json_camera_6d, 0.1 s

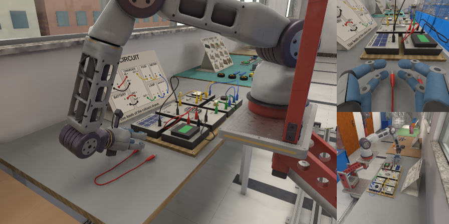R -109 90 843, 46 8 88, 87 18 -47, 22, tips 18 -20 130, 18 18 128, -18 18 147, -18 -18 147. Base. Camera 451, -1 -93 -37
{"arm": {"position": [-0.109, 0.090, 0.843], "rotation": [0.195, -0.981, -0.013, 0.866, 0.179, -0.466], "gripper": 0.022, "thumb": [0.018, -0.020, 0.130], "index": [0.018, 0.018, 0.128], "middle": [-0.018, 0.018, 0.147], "ring": [-0.018, -0.018, 0.147]}, "base": [0.000, 0.000, 0.000]}

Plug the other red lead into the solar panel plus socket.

{"arm": {"position": [-0.110, 0.092, 0.844], "rotation": [0.195, -0.981, -0.013, 0.867, 0.179, -0.466], "gripper": 0.022, "thumb": [0.018, -0.020, 0.130], "index": [0.018, 0.017, 0.128], "middle": [-0.018, 0.018, 0.146], "ring": [-0.018, -0.018, 0.147]}, "base": [0.000, 0.000, 0.000]}
